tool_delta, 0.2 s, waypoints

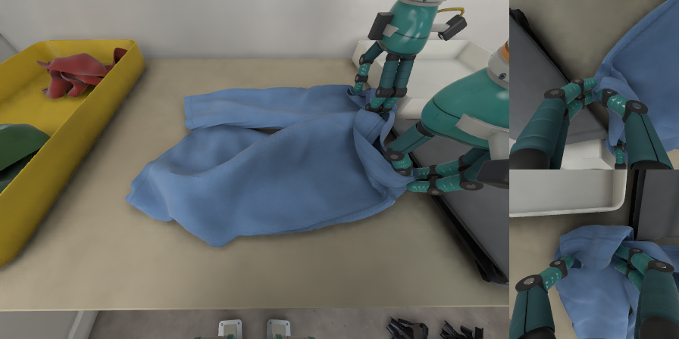R 226 213 336, 0 100 1, 1 1 -100, 60, tips 0 -39 146, 12 38 147, -12 38 147. L 225 213 140, 13 99 5, -86 9 50, 0, tips 0 8 145, 12 -4 145, -12 -2 146. Base. Head 0 54. Camera 248, 0 81 58, 100 0 0

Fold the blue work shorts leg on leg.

R500500498500500500501t500500500i500502500m500501500 Lt500472482i500521488m500520488
